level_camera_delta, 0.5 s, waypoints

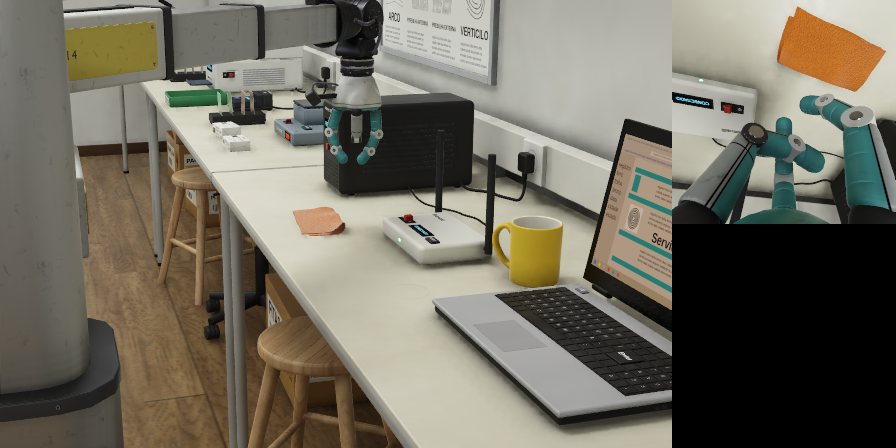R 35 372 1751, -1 100 0, 2 0 100, 27, tips 0 29 102, 23 13 147, -9 5 146. Camera 510, 0 27 96, 100 0 0

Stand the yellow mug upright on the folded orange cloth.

R510500465500487500490t500456542i494497500m491505500
